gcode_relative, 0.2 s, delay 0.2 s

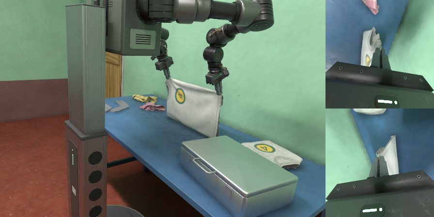R 512 -210 274, 40 -1 -92, -91 4 -40, 4. L 529 231 274, 41 -2 -91, 91 -3 41, 4. Base. Camera -501 -994 541, 61 74 -29, 78 -61 8

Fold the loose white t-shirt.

T1 G91 G1 X-18.2 Y0.7 Z-7.7 A0.0 B0.0 C0.0 S4.8
T2 G91 G1 X-18.7 Y0.2 Z-7.4 A0.0 B0.0 C0.0 S5.0
